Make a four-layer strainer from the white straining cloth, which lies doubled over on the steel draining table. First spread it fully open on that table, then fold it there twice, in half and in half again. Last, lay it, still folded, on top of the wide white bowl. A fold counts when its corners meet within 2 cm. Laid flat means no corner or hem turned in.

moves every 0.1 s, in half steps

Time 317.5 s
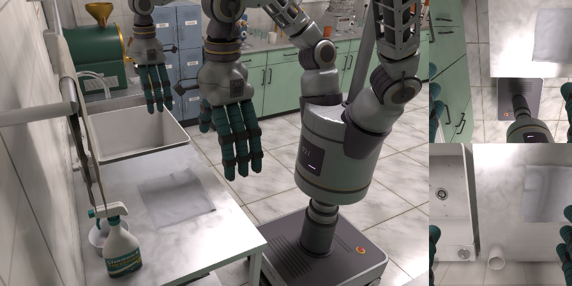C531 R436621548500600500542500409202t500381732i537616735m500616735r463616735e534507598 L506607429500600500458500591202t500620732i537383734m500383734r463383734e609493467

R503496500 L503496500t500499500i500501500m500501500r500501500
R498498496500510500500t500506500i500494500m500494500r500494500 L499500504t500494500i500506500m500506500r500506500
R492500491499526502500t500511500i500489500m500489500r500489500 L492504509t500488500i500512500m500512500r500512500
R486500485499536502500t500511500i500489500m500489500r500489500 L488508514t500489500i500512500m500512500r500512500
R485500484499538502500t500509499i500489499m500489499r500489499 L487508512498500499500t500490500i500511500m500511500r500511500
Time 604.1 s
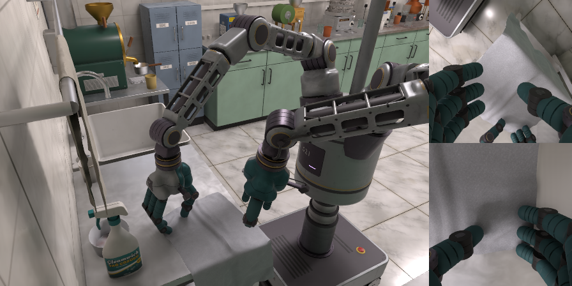C531 R464701455499600500418499442056t500456731i537541735m500541734r463541735e532554522 L531673437489597523468518407056t500544732i537459735m500460734r463460734e646551396

Rt500500501 L462492589505468491500
L462496586504468493500
Rt500501500i500499500m500499500r500499500 L461502585504468493500
Rt500504499i500496499m500497499r500497499 L457506587504470495500e428500519
Rt500505499m500497500r500496499 L452510588504470495500e422510520
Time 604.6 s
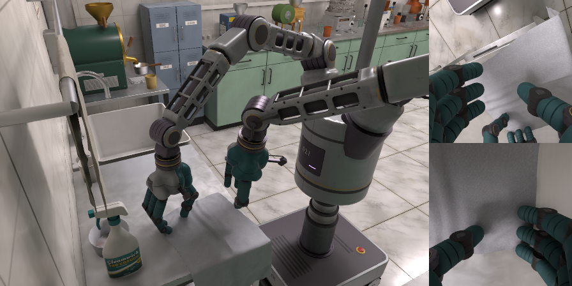C531 R464701455500600500418499442053t500458731i537539734m500539734r463539734e532554522 L520674460489597522499522403056t500544732i537459735m500459734r463460734e627545402

Rt500503500r500497500 L453514591502470494500e417512523
Rt500501500i500499500 L450518594502470494500
L446522596504470495500
L446526596504472495500
Rt500499500 L444530595504472495500e408526542
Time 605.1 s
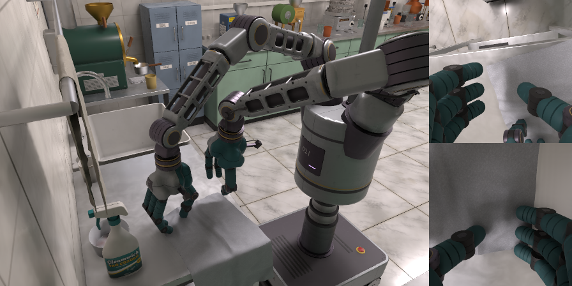C531 R464701455500600500418500442050t500460731i537537734m500538734r463537734e532554522 L506681484491597522528524407056t500544732i537459735m500459734r463460734e604547412

L443532596503474497500e407532546
L447532589503476497500e413532549
Rt500499501i500500501 L467518556500486500500e447522531
L489504519e485508508
L502496501502500504500
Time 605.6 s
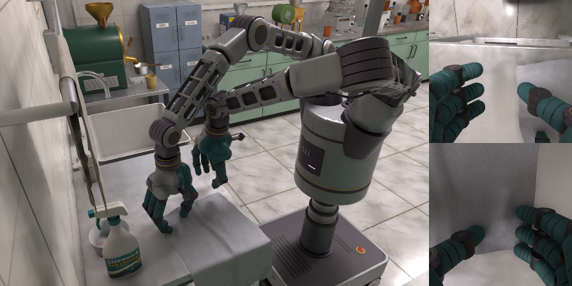C531 R464701455500600500418500442051t500459732i537537734m500538734r463537734e532554522 L497687499491597521542523412056t500544732i537459735m500459734r463459734e586551422

R503502503
Ri500499500
R502502504
hold
hold
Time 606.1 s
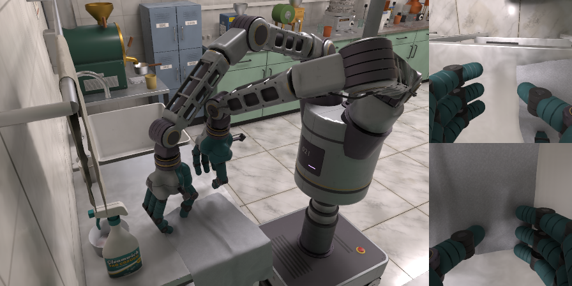C531 R464701455500600500418500442051t500459732i537537734m500538734r463537734e532554522 L497687499490597522542524412056t500544732i537459735m500459734r463459734e587551421

hold
hold
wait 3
L500516500
L500536500
L501544498
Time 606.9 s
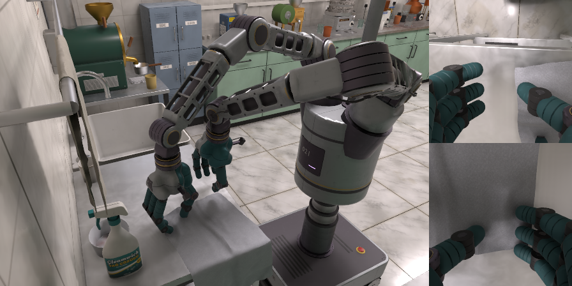C531 R464701455500600500418500442051t500459732i537537734m500538734r463537734e532554522 L497692499490597522542524412056t500544732i537459735m500459734r463459734e586554421

L500534500
L502524501
L503520503
L502514501
L499510502
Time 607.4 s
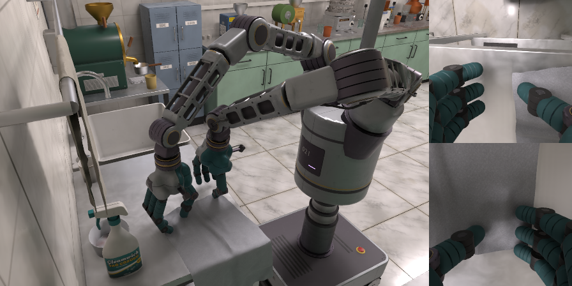C531 R464701455500600500418500442051t500459732i537536734m500538734r463537734e532554522 L497699498490597522542524412055t500543731i537459735m500459734r463459734e584557421

hold
hold
Lt500501501
hold
hold
R495502512 L501502508t500502501e498514496
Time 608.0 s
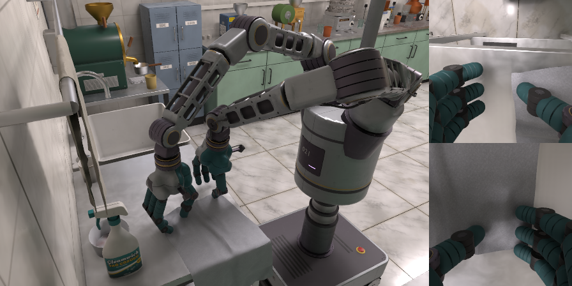C531 R464701455500600500418500442051t500459732i537536734m500538734r463537734e532554522 L497699498490597521542524412055t500542731i537459735m500459734r463459734e583557422

R489502519 L501502517e493516499
R483502525500502500500 L500502524
R482502527 L496502529
R482502530500502500500 L495502527t500502501
R482502532500504500500 L494502529
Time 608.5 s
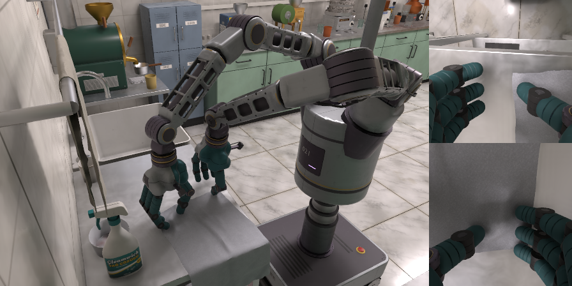C531 R460701461500600500417500443051t500459732i537536734m500538734r463537734e530554525 L496699504490597521542523412055t500543732i537459735m500459734r463459734e581558424

R483502535 L492502530
R480502538 L491502532502500501500t500502501
R479502540500502500500 L490502533
R480502541500504500500 L488502538t500502501
R479502543502504501500 L487502539e478524513
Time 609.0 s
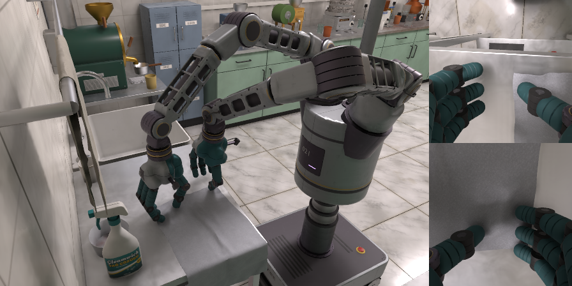C531 R455701469500600500416500446051t500458732i537536734m500538734r463537734e527552530 L493698512490597521541523412056t500544732i537459735m500459734r463459734e576558429

R478502544502504501500 L487502539e478524513
R476502546500504500500 L487504539
R478502547500504500500 L485504542
R478502550500504500500 L483504547
R477502551 L485504548t500501500
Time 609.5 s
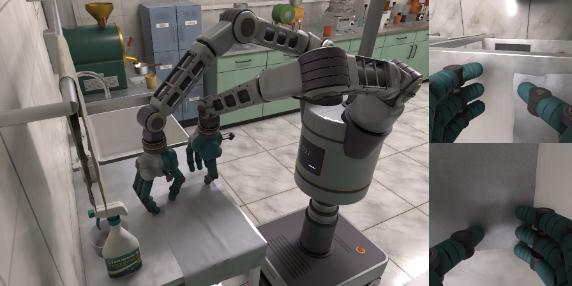C531 R449701481500600500414500449052t500458732i537536734m500538734r463537734e523551536 L489698522490597521541523412056t500544732i537459735m500459734r463459734e569560436

R474502554500504500500 L484504549
R474502554500504500500 L482502551
R473502556502504501500 L481502552e475522526
R473502556502506501500 L480502554e474526527
R473502559 L478502555e471524533
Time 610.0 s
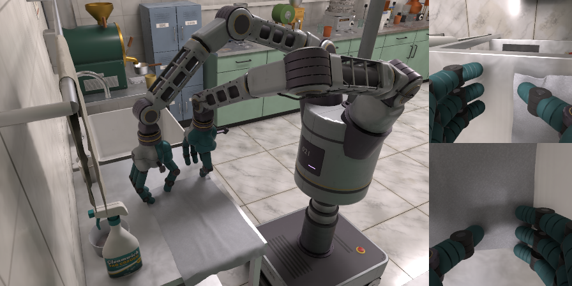C531 R442701494500600500412500452052t500457732i537536734m500538734r463536734e520549543 L483699535490597521541523412056t500544732i537459735m500459734r463459734e562562445

R469502563500506500500 L477502557e471526533
R469502566500506500500 L477502560t500501500
R469502566502506501500 L476502561t500500501
R469502566502506501500 L475502566t500500501
R471502564 L476502561
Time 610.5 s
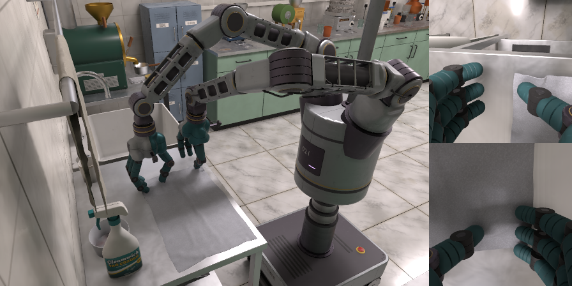C531 R434701511500600500410500457052t500457732i537536734m500537734r463536734e516549552 L476699550491597521541523412056t500544732i537459735m500459734r463459734e554566457

R480502544 L486502541
R494502519500502500500 Lt500501500
R502502501
L505502497
R503498500502500501500 L504498498t500501500
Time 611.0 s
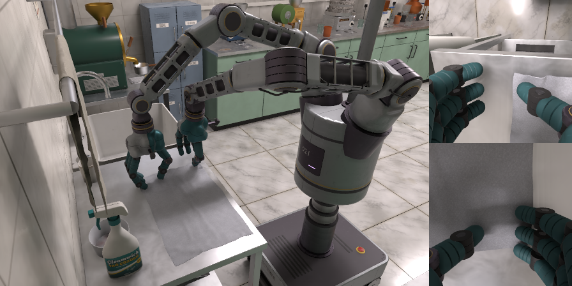C531 R432701514500600500410500457052t500457732i537536734m500537734r463536734e514549555 L474699554490597521541523412055t500543732i537459735m500459734r463459734e552566461

R502486501 L504484501
R502472501 L504468501e508494488
R503460500 L504456498502500501500e508492488
R504460498t500499499i500505500m500503500r500504500 L504456495
R504466498 L506460487500496500500
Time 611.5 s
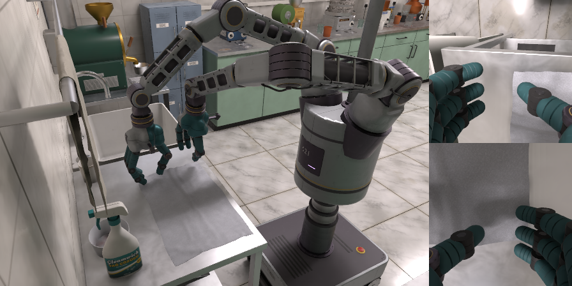C531 R432694515500600500410500457053t500458732i537538734m500539734r463538734e516544556 L475691553489597522541524412056t500543732i537459735m500459734r463459734e554562459

R503470500t500499500i500504500 L509462474500492497500
R504468501 L519462450500484494500
R506468500 L526462427498478493500e531474458
R508470499 L532462408497472492500
R508472499 L535466398498468490500
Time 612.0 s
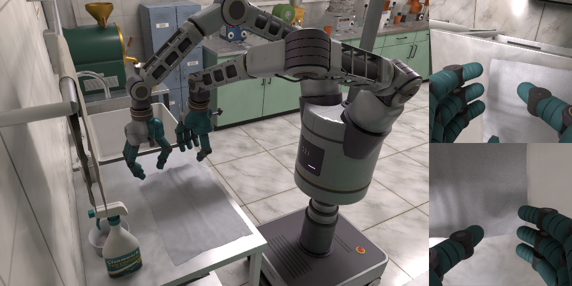C531 R433687515500600500409500457055t500457732i537541734m500540734r463540734e518540557 L480681536489598518558521422056t500543732i537459735m500459734r463459734e562552450

R509474502 L535472395496466489500
R509478502 L534476394496466489500e542476457
R510482501 L532478396495466488500e540482460
R510484501 L532480396495466488500e537484463
R509486502 L528486400496466489500
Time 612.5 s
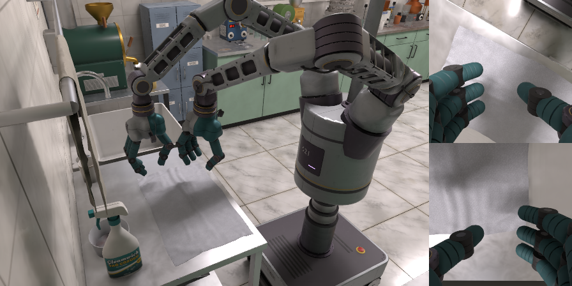C531 R434683515500600500410500457055t500457732i537541734m500540734r463540734e520536558 L488676509492599513581514444056t500544732i537459735m500459734r463459734e576542438

R512490505 L526492403496466489500
R515494505 L523496406495466490500
R515494505 L519496411495466493500
R516494506 L518498415497466495500e523496480
R520494507 L517498417497466495500e521500481
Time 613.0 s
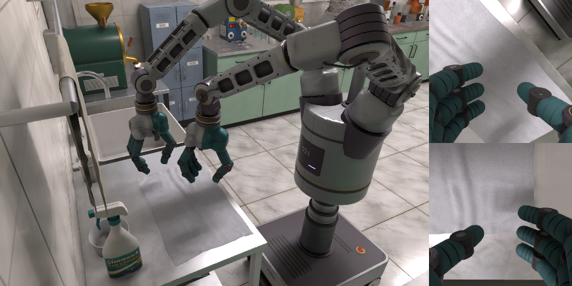C531 R438682516500600500410500457055t500457732i537541734m500540734r463540734e521533559 L493676485495599509596508472056t500544732i537459735m500459734r463459734e585537432

R522494508 L514500417495466496500e517498486
R525494508 L511500417495466496500e513500488
R526496509 L510502418495464496500e510504488
R528496511 L507502419495464496500e506506490
R529496512 L505504417495466496500e502508491
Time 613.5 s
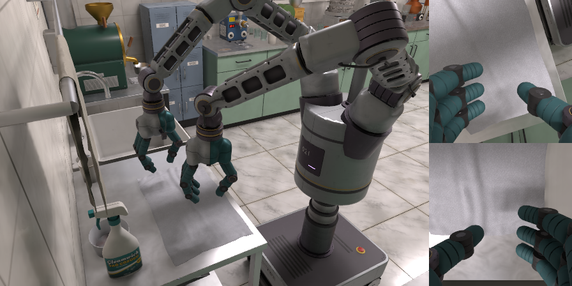C531 R444682518500600500410500457055t500457732i537541734m500540734r463540734e524528560 L495677463496600505600503504056t500544732i537459735m500459734r463459734e591536428

R529496512 L503504420495466496500e499510492
R531496513 L503510423495464496500e495514493
R534496513 L500512423495464496500e494518495
R535496515 L499514422494464498500e491520495
R535496515 L498514429494466498500
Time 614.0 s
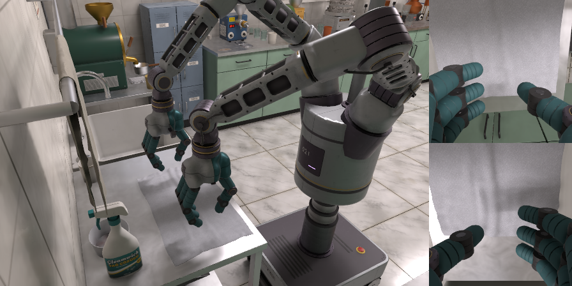C531 R452682522499600500409499457055t500457732i537541734m500540734r463540734e528522562 L494681442500600501593500537056t500544732i537459735m500459734r463459734e592538425

R522494508 L498508456496478499500
hold
hold
hold
hold
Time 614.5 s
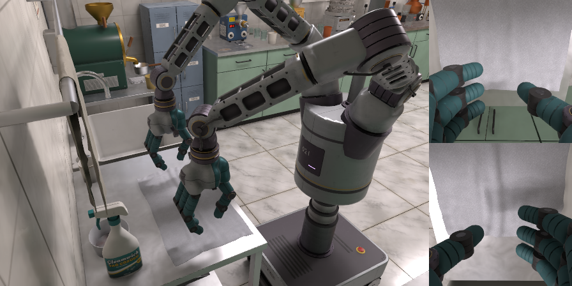C531 R454681522500600500410500457055t500457732i537541734m500540734r463540734e529520563 L494682438500600500590500543056t500544732i537459735m500459734r463459734e591539425

hold
hold
L502496504
hold
hold
hold
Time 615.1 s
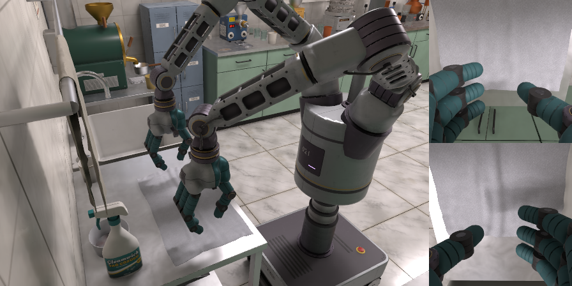C531 R454681522500600500409500457055t500457732i537541734m500540734r463540734e529520563 L494682438500600500590500543056t500544732i537459735m500459734r463459734e591539425

R493528502 L497528503
R486558501 L492558503
R485572503500498500500 L489572504500498500500
R486560501 L489558501
R493542502 L496540502e480538496
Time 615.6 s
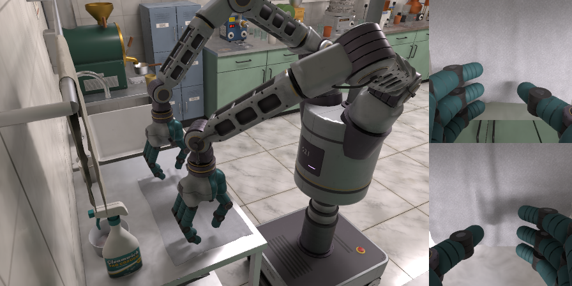C531 R450695522501600501410501457055t500457732i537541734m500540734r463541734e523530560 L491695438501600500590499543056t500544732i537459735m500459734r463459734e585547425

R500530503 L500528503e487532494
R502520501 L503520503
R502516501 L502518501
R502510501 L500510500
R502506501 L500506500
